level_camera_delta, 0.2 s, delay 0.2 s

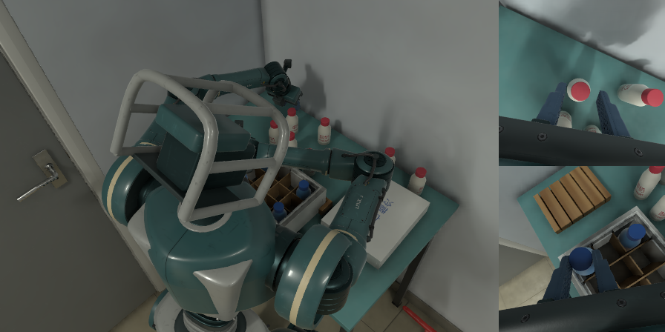R -119 914 786, -21 82 53, 93 0 37, 29. L 56 964 1084, 25 91 34, 81 0 -58, 43. Base. Camera 1883, -7 76 64, 100 9 0

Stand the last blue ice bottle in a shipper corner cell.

R501556499500500500471 L502534500500500500499 B500500500
